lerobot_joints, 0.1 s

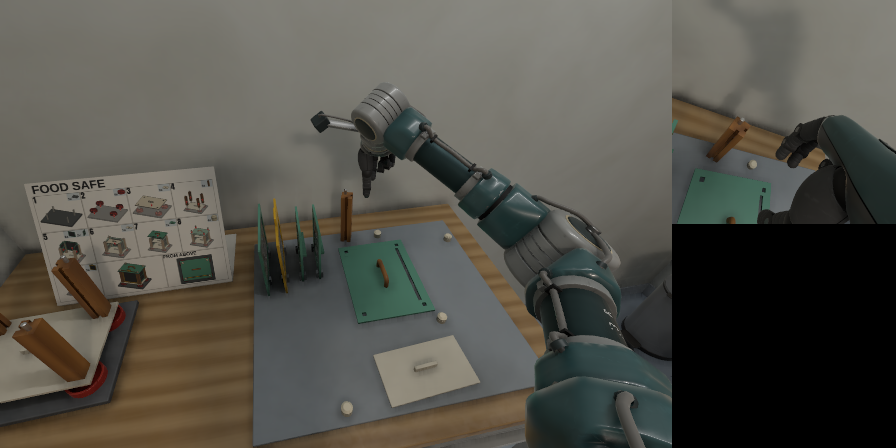R joints 67 52 -48 86 42 -91 53, 642 -362 279, -1 0 -100, 83 -56 -1, 52, tips 15 13 125, 24 80 125, 6 80 125, -10 41 66, -21 39 59. Torso joints 787. Base. Head -25 40. Camera 131 -42 668, 69 -33 -65, -43 -90 0
{"j1.pos": 67.0, "j2.pos": 52.5, "j3.pos": -48.2, "j4.pos": 86.5, "j5.pos": 42.4, "j6.pos": -90.8, "j7.pos": 53.2, "grip.pos": 54, "thumb_x.pos": 15.5, "thumb_y.pos": 13.1, "thumb_z.pos": 124.8, "index_x.pos": 23.6, "index_y.pos": 80.2, "index_z.pos": 125.4, "middle_x.pos": 5.8, "middle_y.pos": 80.0, "middle_z.pos": 125.3, "ring_x.pos": -9.7, "ring_y.pos": 40.6, "ring_z.pos": 65.7, "little_x.pos": -21.4, "little_y.pos": 39.5, "little_z.pos": 59.2, "t1.pos": 787.5, "forward.pos": 0.0, "left.pos": 0.0, "turn_left.pos": 0.0, "pan.pos": -25.4, "tilt.pos": 40.2}

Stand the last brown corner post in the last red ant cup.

{"j1.pos": 66.9, "j2.pos": 52.3, "j3.pos": -48.2, "j4.pos": 86.3, "j5.pos": 42.3, "j6.pos": -90.6, "j7.pos": 53.1, "grip.pos": 54, "thumb_x.pos": 15.3, "thumb_y.pos": 12.5, "thumb_z.pos": 124.4, "index_x.pos": 23.6, "index_y.pos": 80.3, "index_z.pos": 125.4, "middle_x.pos": 5.8, "middle_y.pos": 79.4, "middle_z.pos": 125.3, "ring_x.pos": -9.7, "ring_y.pos": 40.6, "ring_z.pos": 65.4, "little_x.pos": -21.2, "little_y.pos": 39.4, "little_z.pos": 58.9, "t1.pos": 787.5, "forward.pos": 0.0, "left.pos": 0.1, "turn_left.pos": 0.0, "pan.pos": -25.5, "tilt.pos": 40.2}
